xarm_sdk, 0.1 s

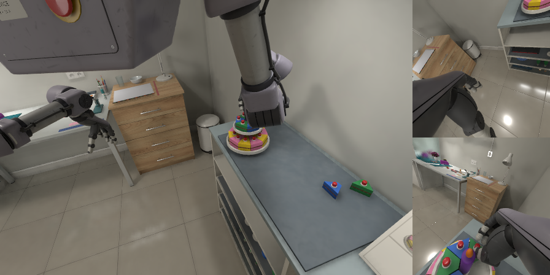R 468 -229 178, -27 23 -94, 73 68 -4, 14, tips 15 32 124, 22 62 125, 5 61 125, -12 41 60, -28 39 54. L 168 305 173, -33 4 -94, -94 5 34, 96, tips 15 12 123, 26 -105 124, 5 -106 125, -16 -106 122, -40 -102 103. Base. Camera -325 -279 604, 78 24 -58, 22 -97 -11
right.set_servo_cartesian([468.2, -228.6, 178.3, -177.4, -20.3, 132.2])
right.set_gripper_position(128)
right.move_thumb(14.9, 32.1, 124.0)
right.move_index(21.8, 61.6, 125.1)
right.move_middle(5.0, 61.5, 124.9)
right.move_ring(-11.6, 41.4, 59.7)
right.move_little(-27.5, 39.4, 54.2)
left.set_servo_cartesian([167.6, 304.9, 173.4, 160.4, 1.3, -93.5])
left.set_gripper_position(850)
left.move_thumb(15.0, 12.0, 123.1)
left.move_index(25.9, -105.4, 124.4)
left.move_middle(5.0, -106.2, 125.3)
left.move_ring(-16.1, -106.3, 121.7)
left.move_little(-39.7, -102.0, 103.2)
base.move(0.0, 0.0, 0.0)

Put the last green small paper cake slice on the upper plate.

right.set_servo_cartesian([461.0, -259.8, 179.6, -177.7, -19.0, 122.5])
right.set_gripper_position(130)
right.move_thumb(15.0, 31.7, 124.1)
right.move_index(21.4, 61.3, 125.1)
right.move_middle(5.0, 61.3, 124.9)
right.move_ring(-11.8, 41.3, 60.2)
right.move_little(-27.6, 38.8, 55.5)
left.set_servo_cartesian([167.1, 304.6, 173.3, 160.4, 1.3, -93.5])
base.move(0.1, 0.1, 0.0)
